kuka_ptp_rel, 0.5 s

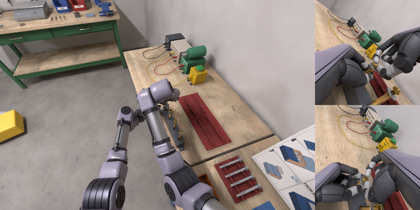R joints 44 -18 72 -40 -89 40, 658 -191 898, 0 0 -100, 77 -64 0, 1, tips 14 34 108, 22 57 109, 5 44 64, -12 42 57, -27 39 53. L joints 51 -19 34 71 -51 -4, 655 -193 870, -25 -96 -15, -97 25 0, 0, tips 16 -44 123, 21 -52 124, 5 -52 123, -12 -43 55, -28 -40 51. Torso joints 350. Base. Head -16 52. Camera 232 -22 1457, 60 -17 -78, -27 -96 0

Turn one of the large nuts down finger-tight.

R: PTP_REL {A1 9.16, A2 -0.57, A3 -20.01, A4 -7.42, A5 -11.76, A6 36.66}
R: GRIP(0.0)
L: PTP_REL {A1 -0.21, A2 -0.01, A3 0.38, A4 -0.22, A5 -0.09, A6 0.23}
